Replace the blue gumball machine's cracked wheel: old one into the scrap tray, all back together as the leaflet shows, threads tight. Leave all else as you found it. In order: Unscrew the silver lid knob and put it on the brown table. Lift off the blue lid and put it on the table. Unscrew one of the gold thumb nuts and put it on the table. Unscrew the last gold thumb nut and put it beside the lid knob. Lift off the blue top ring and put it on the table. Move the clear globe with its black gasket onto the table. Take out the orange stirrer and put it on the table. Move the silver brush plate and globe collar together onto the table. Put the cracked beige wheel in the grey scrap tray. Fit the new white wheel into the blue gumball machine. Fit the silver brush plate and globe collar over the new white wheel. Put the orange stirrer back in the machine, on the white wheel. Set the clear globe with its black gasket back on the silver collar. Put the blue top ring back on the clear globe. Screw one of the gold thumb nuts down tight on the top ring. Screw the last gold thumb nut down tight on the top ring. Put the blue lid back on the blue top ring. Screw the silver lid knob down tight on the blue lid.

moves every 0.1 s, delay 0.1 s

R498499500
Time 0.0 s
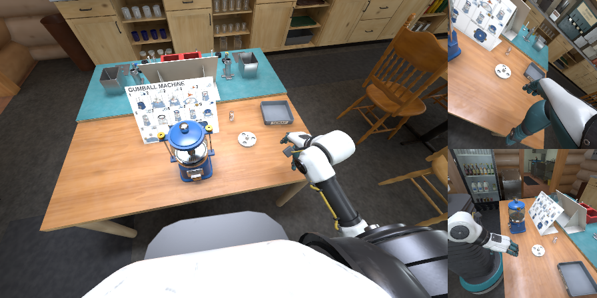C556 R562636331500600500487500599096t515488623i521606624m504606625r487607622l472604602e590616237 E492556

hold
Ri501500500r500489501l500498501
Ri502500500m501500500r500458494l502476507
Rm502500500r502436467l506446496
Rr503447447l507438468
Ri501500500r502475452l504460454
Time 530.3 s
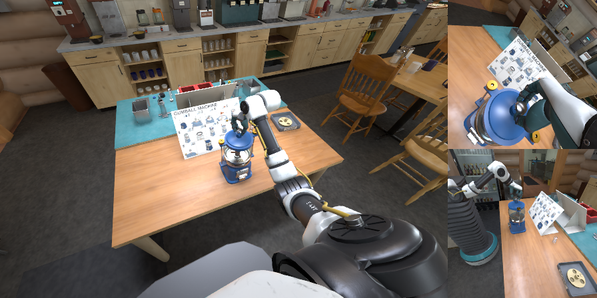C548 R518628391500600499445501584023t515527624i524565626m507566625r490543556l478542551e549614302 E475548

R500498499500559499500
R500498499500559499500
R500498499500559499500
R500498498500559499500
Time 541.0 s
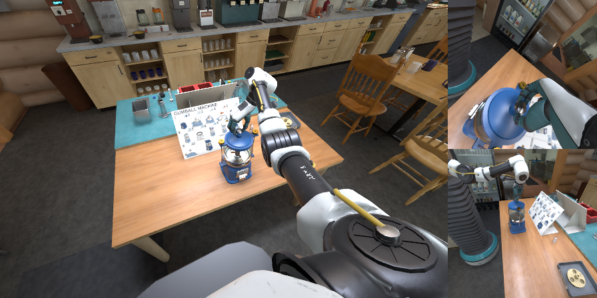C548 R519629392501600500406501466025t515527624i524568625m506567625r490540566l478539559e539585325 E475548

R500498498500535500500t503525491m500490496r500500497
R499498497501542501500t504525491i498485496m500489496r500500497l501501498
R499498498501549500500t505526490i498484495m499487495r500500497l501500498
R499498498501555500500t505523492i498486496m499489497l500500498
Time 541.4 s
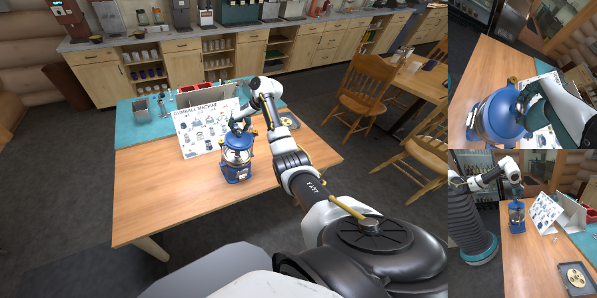C548 R519629391501600500401501516022t513530624i524567625m506565624r490540562l479540556e549599316 E475548

R498498498500559500500t506522493i498487497m500490497r500500497l500500498
R498498498501561501500m500492497l500500498
R498498499501560501500t505521493i498488497m500493497r500501497l500501498
R498499499500560500500t505516495i498492497m500496498l500501498
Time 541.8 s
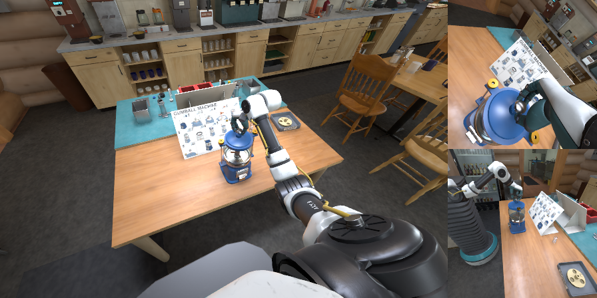C548 R518629391500600500441500581022t514529624i525567625m506564624r491540559l479540553e551612304 E475548

R498499499500560499500t505513497i498494498m500497499
R497499500500562499500t504511497m500498499r499501499l500501499
R497499500500562499500t504512497i498493498l500501499
R497499500500563499500t504515496i499492498m500497499r499501499
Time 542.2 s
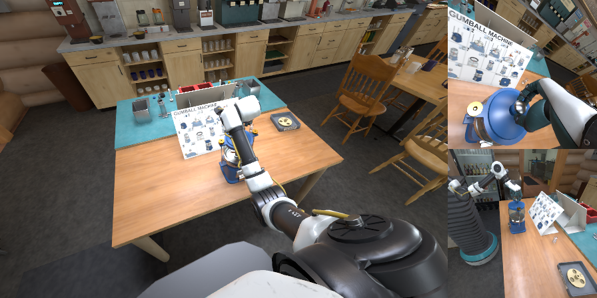C547 R519629392499600500518500598023t514528624i524567625m506564624r490541557l478541552e534618299 E475548

R498498501500562499500t505518495i499491498m500496499r500502499
R498498501499562499500t505521493i499490497m500495498
R498498501499562499500
R498498501500554499500t506520494
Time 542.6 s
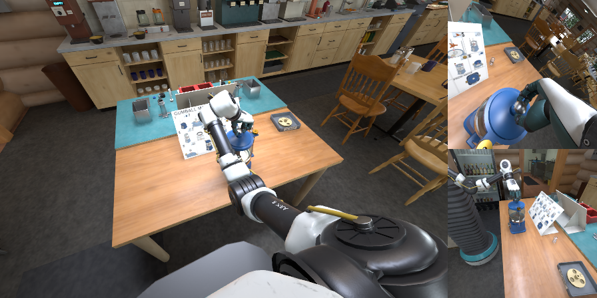C547 R519629392499600500585500553022t513528624i524566625m505564624r490543556l478542551e517610304 E475548

R499498501500540499500
R500498501500523500500
R500498501499511500500t508520494
hold
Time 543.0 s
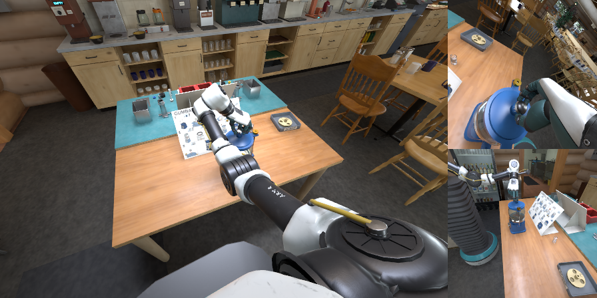C547 R519629392500600501600500508022t512528624i524566625m505564624r490543556l478542551e512598313 E475548

hold
hold
R500498501500499500500t505510498i499495499m500497499
R500498501500495500500t501500500i500499500m500499500
R500498501500477500500t500498500i500502500m500502500
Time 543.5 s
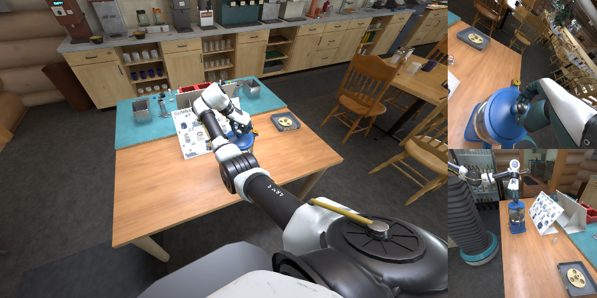C547 R519629392500600501600500507023t512528624i524566625m505564624r490543556l478542551e511597313 E475548

R499499501499458500500t500496500i500504500m500505500
R499499499499445500500t501494500i500507500m500507500r500499502l500499501
R500498498499440499500t502494500i500505500m501507500r500497503l500499503
R501498497500437499500t503496500m501504501r500498506l500499503
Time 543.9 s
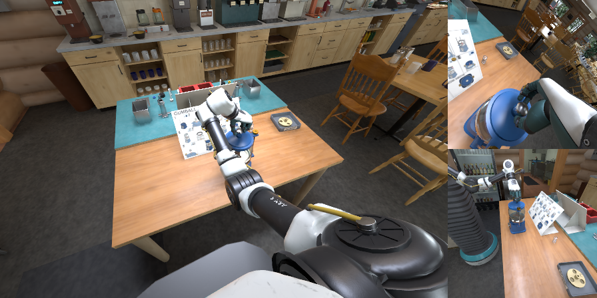C548 R518629392499600500581500558034t512522624i524572625m505570624r490542557l478541551e515607305 E475548

R500498497500437500500t502499500m501502501r500499504l501498506
R499498498500438500500r500500503l500500503
R498498499500438500500r500500502l500500503
R498498499500439500500r500500502l500500502
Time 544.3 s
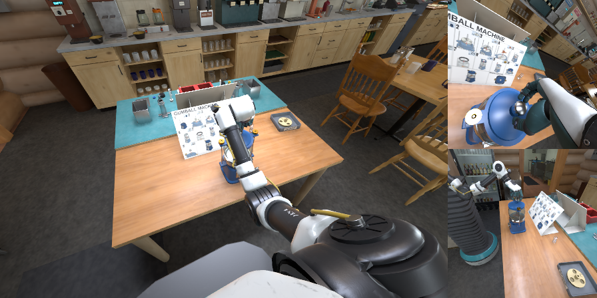C547 R519629392501600500511500599039t515520624i524573625m506574625r490540562l478540557e530617299 E475548

R499498498499439501500r500500502
R499498498499439501500r500500502
R499498498499439501500r500500502l501500501
R499498499499439501500r500500502
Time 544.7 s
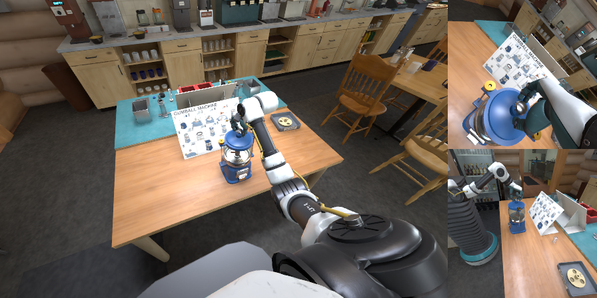C547 R518629392502600500435501576038t515520624i524573625m506574625r490540564l478539558e549614303 E475548

R500497499499439501500
R499497499499444501500
R499497499499451501500
R499497499499455501500
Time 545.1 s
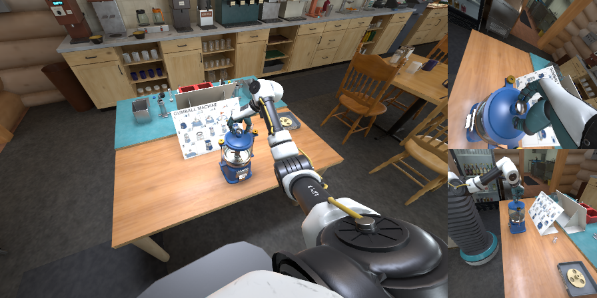C548 R518629392501600500400501509038t515520624i524573625m506574625r490540566l479540559e550602314 E475548

R500497498499462500500
R499497497500470500500
R499497497500482500500
hold
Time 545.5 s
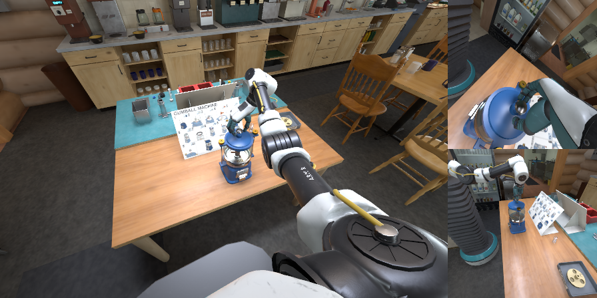C548 R518629392501600500407501463038t515520624i524573625m506574625r490540566l479540559e540586324 E475548

hold
hold
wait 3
R499498497
R500498496
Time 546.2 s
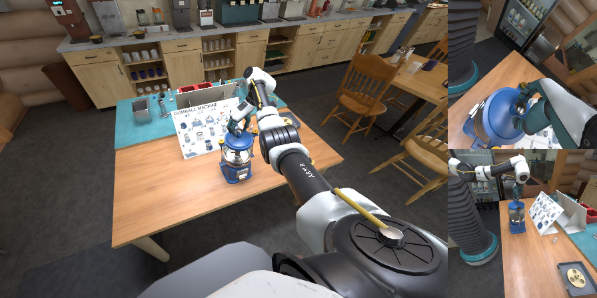C548 R518629392501600500408501460038t515520624i524573625m506574625r490540566l479540559e538583326 E475548

hold
hold
hold
Rt500504500i500496500m500495500
R499497498500501500500
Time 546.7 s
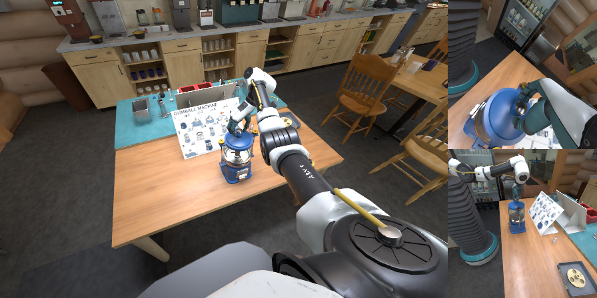C548 R518629391501600500408501460038t515520624i524573625m506574625r490540566l479540559e538584326 E475548

R499497498500502500500t500504500m500495500
R499498497t500504500i500497500m500495500
R499499497501502500500i500497500
R499498498501504500500t500503500
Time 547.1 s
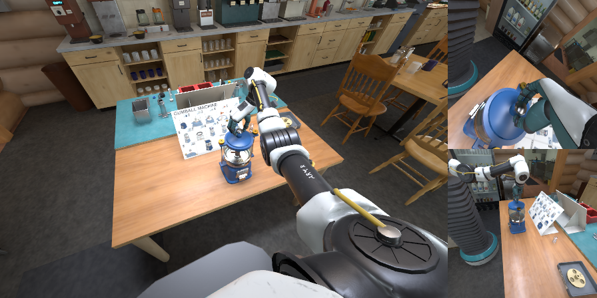C548 R518629391501600500408500461029t515524624i524569625m506568625r490540566l479540559e539585325 E475548

R500498499500515500500t500501500i500502501m500499500
R500498499500528500500t502518495i499494498m500491496r500500499l500500499
R500499497500536500500t504534487i498485495m499483492r500500497l500500497
R500498497500543500500t505538483i497481493m499481491
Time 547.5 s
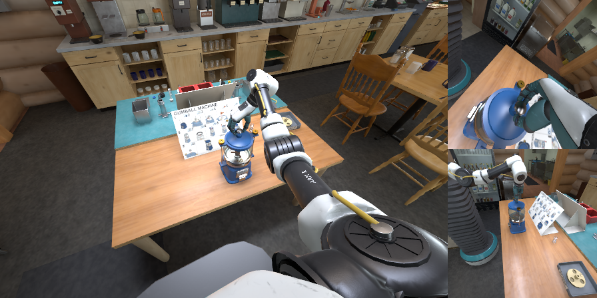C548 R518629391501600500402501479026t514526624i524568625m506566625r490540566l479540559e543591322 E475548

R499498497500550500500t506534485i498483494m499482492r500500497
R499497497501557500500t507532487i498484495m500483493r500500497l501501498
R499497497501560500500t506529489i498485496m500484494l501501498
R498498497501562500500t506525491i498488497m499486495r500500497l501501498
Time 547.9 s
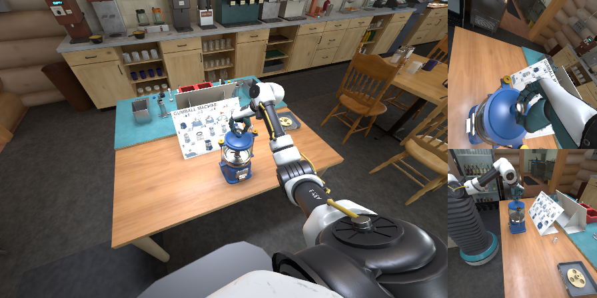C548 R518629391501600499409501542021t513529623i524566625m506565625r490540562l479540556e553606309 E475548

R498498497501562500500t506520494i498490498m499488496r500500497l500500498
R498498498501562500500t506515496i498492498m499491497l500500498
R498498498500560500500t506512497i499494498m500493497r500501497l500500498
R498498499500560499500t505508498i499496499m500495498l500501498
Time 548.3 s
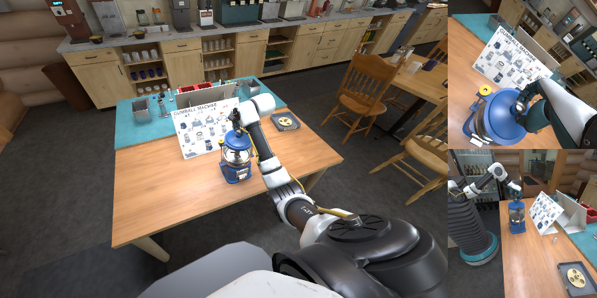C548 R518629391500600500469500595022t514529624i524567625m506565625r490540559l479541553e543617300 E475548

R498498499500561499500t504506499m500496499
R497498499500562499500t503510498i499494499m500495498r499501499
R497498499500562499500t503516496i499491498m500492497r499502499
R498498499499562499500t503518495
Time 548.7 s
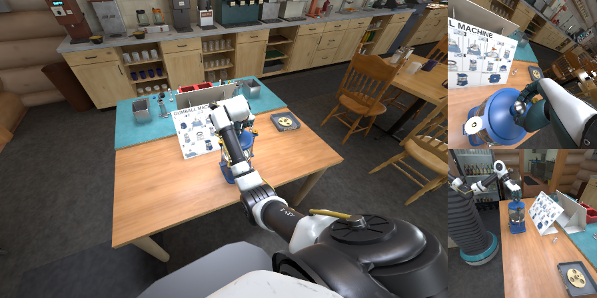C547 R519629391499600500548500588024t515527624i524567625m506564625r490541557l479542551e524616299 E475548

R498498499500562499500t504518495i499490498m500491497
R498498499500554499500t504517495i498491498
R499498500500540499500t504516496i498492498m500492498
R499498500499523499500t504515497i498493498m500493498
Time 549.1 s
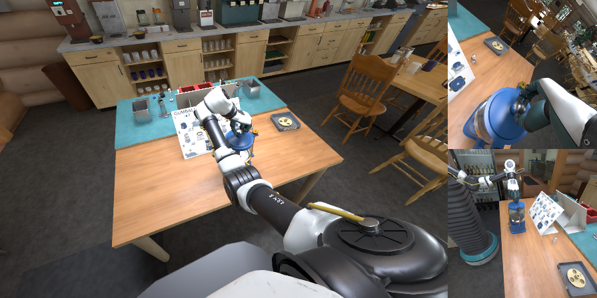C547 R519629391500600501596500527022t514528624i524566625m506564625r490543556l478542551e513603309 E475548

R500498499499510500500t504513497
R500498499500503500500t505512497i499495499m500494498
Rt504510498i500496499m500495498
Rt504508498i500497499m500497499
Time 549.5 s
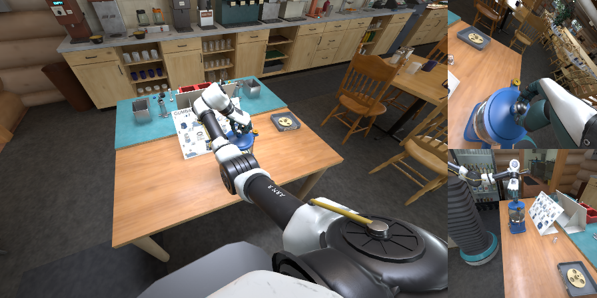C547 R519629391500600501600500507023t514527624i523566625m506563625r490543556l478542551e512598313 E475548

R499498500t503506499i500498499m500498499
Rt501502500i499499500m500499500
R499498500499495500500t500499500i499501500m500501500
R499499500499477500500t500497500i500503500m500503500
R499499499500458500500t500495500i500505500m500505500
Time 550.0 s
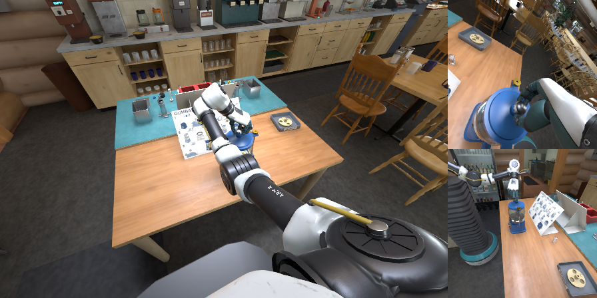C547 R519629391500600500599500511026t514525625i523567625m506565626r490543556l478542551e511598313 E475548

R499499498500445500500t501493500i500507500m500510500r500500503l500499502
R499498498500440499500t501496500i500504500m501509499r500499504l500498505
R500497498500438499500m500505500r500498507l500499504
R500497499500438500500r500499504
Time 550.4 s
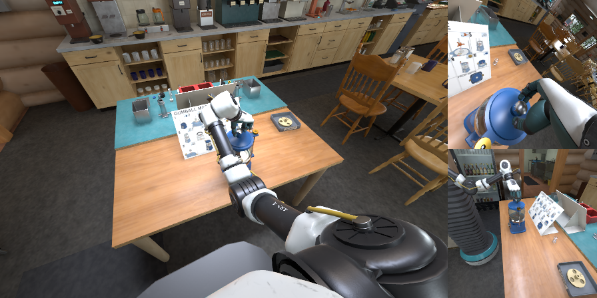C548 R518629391500600500567500574040t515519625i523574625m506575625r490542559l478540554e518611302 E475548

R500498499500438500500t500501500m500498500r500501503l501499503
R500498499500438500500r500500502
R499498499500439501500r500500502l501499503
R499497499500440501500
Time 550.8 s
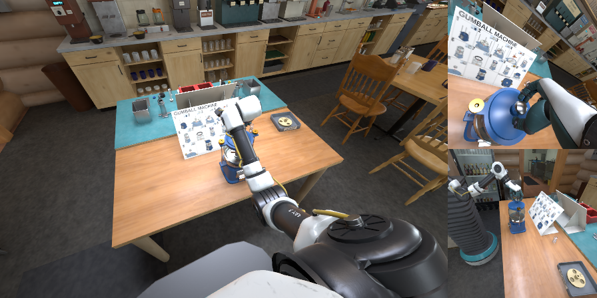C547 R519629391501600500491500600039t515520625i523573625m506574625r490541564l479539558e534618299 E475548

R499498498499439501500r500500501
R499498498499439501500r500499501l500500501
R500498498499439501500
R500497499499440501500r500499501
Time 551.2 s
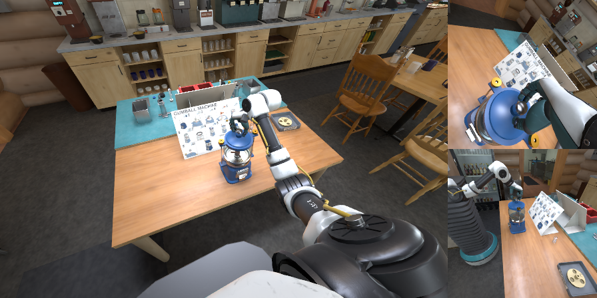C547 R518629391502600500421501561038t515520625i523573625m506573625r490541565l479539559e551612305 E475548

R500497499499444501500
R499497499499450501500
R499498499499454500500
R499497498500462500500
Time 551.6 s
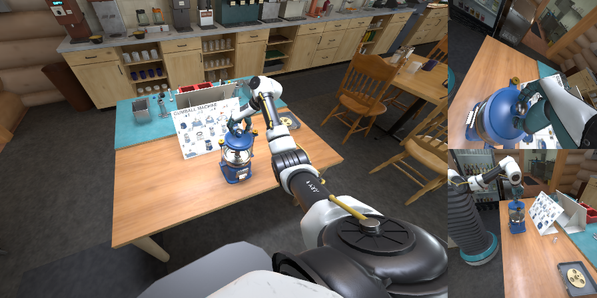C548 R518629391501600500400501493038t515520625i523573625m506573625r490540566l479539560e548598317 E475548

R499497497500471500500
R500497497500483500500
hold
hold
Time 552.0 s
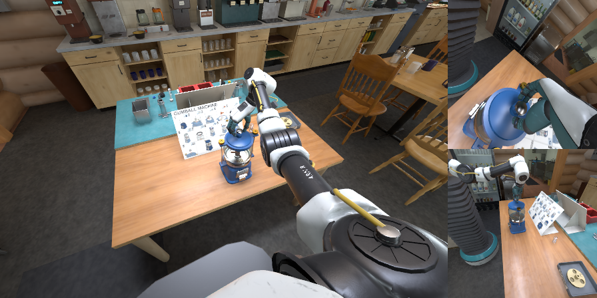C548 R518629391501600500409501459038t515520625i523573625m506573625r490540566l479539560e539585325 E475548

hold
R499498498
Rt500505500i500495500m500495500
R499498498500501500500
R499498498500502500500t500505500m500495500
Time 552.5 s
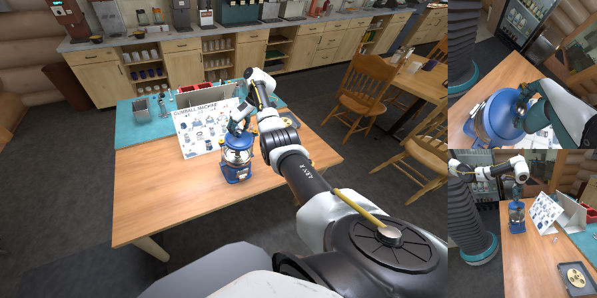C548 R518629391501600500409501459034t515522625i523571625m506571625r490540566l479539560e538584326 E475548

R500498498t500505500i500495500m500495500
R500498498500502500500t500508498i500496499m500497499
Rt502523493i499490497m500491496r500500498l500501498
R500498498500507500500t503528490i499488496m499488495r500500497l501500497
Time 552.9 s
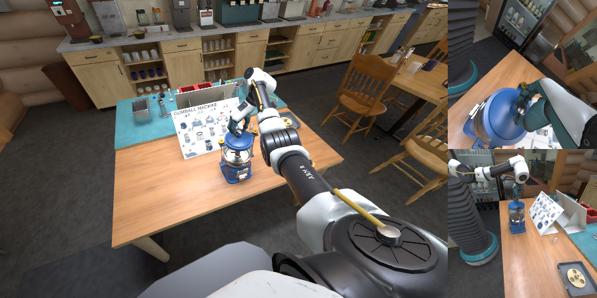C548 R518629391501600500408501462026t515526624i524567625m506567625r490540566l479539560e538585325 E475548

R499498498501519500500t503527490i498488496m499488495
R499498498501531500500t503527489i498487496m499487495r500500497l501501497
R499497498501538500500t502526490r500500497l501501498
R499497498500545500500i499488496m500488495l500500498
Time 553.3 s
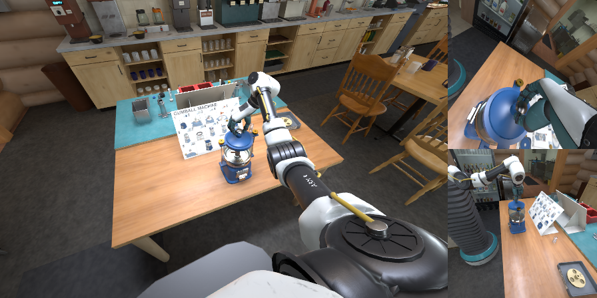C548 R518629391501600500401501489023t516529624i523566625m506566624r490540562l479540556e544593321 E475548

R499498498500552500500t502523492i499489497m500489496r500500497l500500498
R499498499501558500500t502521493i499490497m500490496l500500498
R499498499501561500500t502520494i498491498m500491497r500501497l500501498
R499498499501562500500t501518494i498492498l500501498
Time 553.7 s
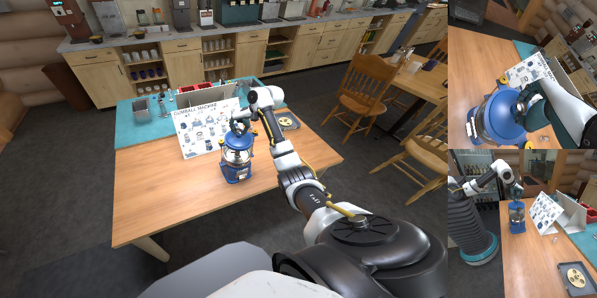C548 R518629391501600500417501556023t516528624i524566625m506566624r490540559l479540553e553607309 E475548

R499498499501562501500t501517495m500492497r500501498
R499498499500562500500t501516495i499493498r500501498l500501498
R499498499500562500500
R499498499500562499500t501517495i499492498r499501499
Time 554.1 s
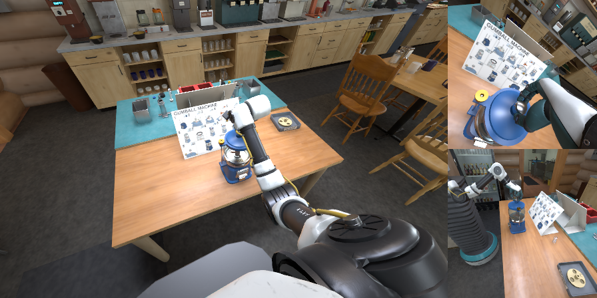C547 R518629391499600500486500599023t515528624i524566625m506567625r490541557l478541551e542617299 E475548

R500498499500562499500t501519494r499502499
R500498499499562499500t502521493i498491497m499490496
R500498499499562499500t502524492i498489497m499488496
R500498499499562499500
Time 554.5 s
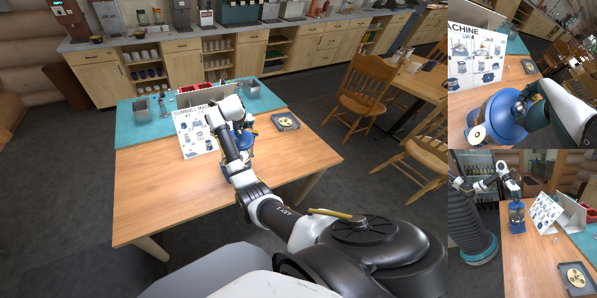C547 R519629391499600500563500578023t515528624i523566625m506566624r490543556l478542551e523615300 E475548

R500497498500561499500i499488497
R500497498500549499500
R500498498500534499500t502522493i499490497m500490496
R500498498500517500500t502520494i498492498m500491497
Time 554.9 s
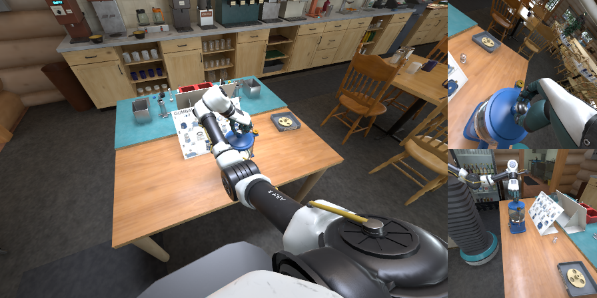C548 R519629391500600500599500517023t515528624i524565625m506566625r490543556l478542551e513601310 E475548

Rt502518495i498493498m500492497
Rt502517495i499494498
Rt501516496m500493497
Rt501515496m500493498
Rt500508498i499497499m500496499
R500498498500499500500t500501500i499500500m500499500
R500498498500489500500t500498500i500502500m500502500
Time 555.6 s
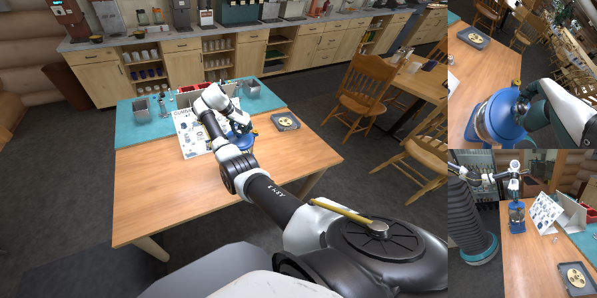C548 R518629391500600500600500507024t515527624i524565625m506566625r490543556l478542551e511597312 E475548

R499498498500470500500t500496500i500504500m500504500
R499498498500452500500t500494500i500507500m500507500r500499502l500499501
R499498497500442500500t499494500r500498504l500499504
R500498498500439500500t500497500l501498506
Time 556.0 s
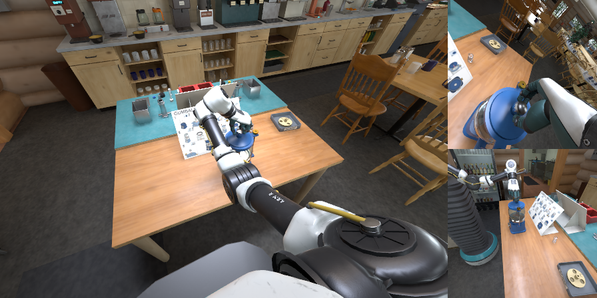C548 R518629391500600500592500540032t515523624i524569625m506570625r490543556l478541551e514606307 E475548

R500499498500439500500r500499506
R500499499500438500500l500500502
R499498499500438500500r500500504l500500502
R499497499500438500500
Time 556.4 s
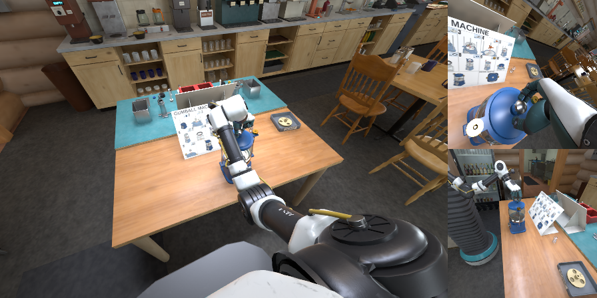C547 R518629391500600499534501594039t515520624i523573625m506573625r490541562l478540556e527617299 E475548

R499498499500438500500r500500502
R499499499500439501500r500500502l501500502
R499498499499439501500
R499497499499439501500r500499501
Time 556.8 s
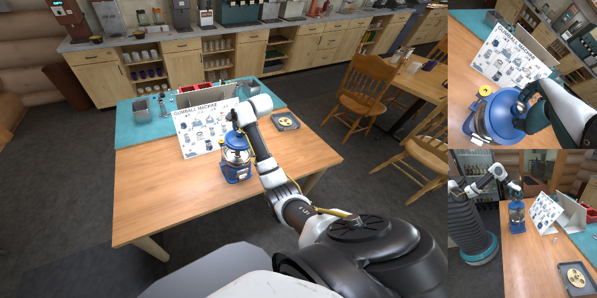C547 R518630391502600500454501589039t515520624i523573625m506573625r490541565l478539558e546616301 E475548

R500497499499440501500
R500498499499442501500
R499497499499446501500
R499497499499451501500
